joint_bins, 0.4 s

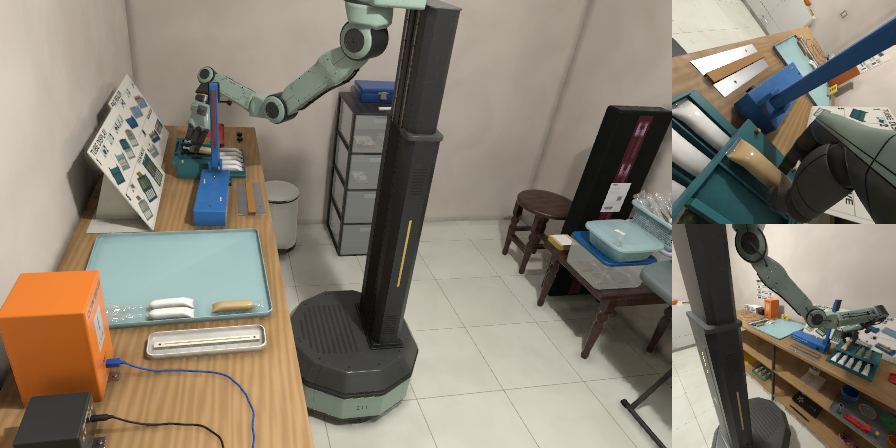R joints 43 41 60 37 -110 -127, 600 -331 105, 29 -7 -95, 3 100 -6, 10, tips 21 36 148, 21 75 150, 8 54 76, -13 52 67. Torso joints 672. Base. Camera 475 1508 836, -21 -84 -50, -98 18 9

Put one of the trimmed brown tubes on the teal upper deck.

129 123 132 132 136 130 0 127 127 128 128 128 128 128 128 128 128 128 128 128 128 128 128
